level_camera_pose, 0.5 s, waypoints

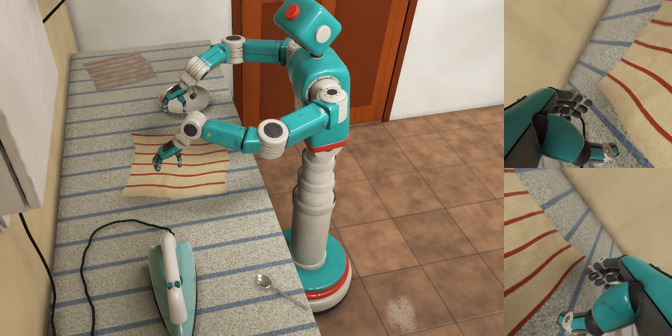R -241 882 1271, 0 100 0, -100 0 -5, 46, tips 10 3 82, 14 59 83, 3 59 82, -8 60 80, -19 60 72. L -226 882 1005, 0 100 0, 100 0 5, 46, tips 10 -3 82, 14 -59 83, 3 -59 83, -8 -60 80, -19 -60 72. Camera 994, 0 66 75, 100 -1 0
R440721568500600500400500495046t500500500i500500500m500500500r500500500l500500500 L444720501500600500600500505046t500500500i500500500m500500500r500500500l500500500

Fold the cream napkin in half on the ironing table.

R440738568500600500400500495047 L443738501500600500600500505046t500500501
